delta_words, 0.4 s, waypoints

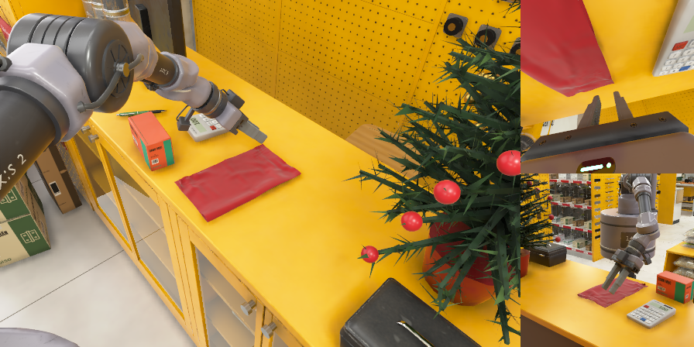R 11 535 728, 62 72 31, -50 6 87, 30. Camera 1580, 2 68 74, 100 -4 0

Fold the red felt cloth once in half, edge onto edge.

R left 12 up 16 near 28 tipaway 9 cw 17 tipleft 14
